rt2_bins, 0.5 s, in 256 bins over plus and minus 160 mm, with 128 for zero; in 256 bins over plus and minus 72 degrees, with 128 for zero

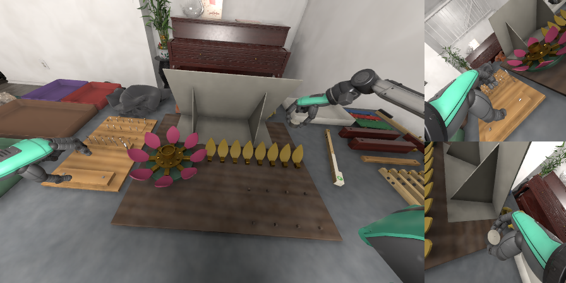R 514 -512 96, 1 0 -100, 87 49 0, 31, tips 15 24 124, 24 71 125, 6 70 125, -10 43 56, -22 42 51. L 491 239 96, 33 -26 -91, -71 57 -42, 58, tips 15 -10 124, 24 -84 125, 6 -83 126, -10 -41 66, -21 -39 60. Base. Camera 173 -27 429, 66 -25 -70, -29 -95 6

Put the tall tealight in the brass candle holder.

0 82 143 140 128 128 128 212 129 132 127 128 127 127 128 127 127 128 128 128 128 128 128 128 128 128 128 128 128 99 128 128 128 128 128 128 128 128 128 128 128 128 128 128 128 128 128 128
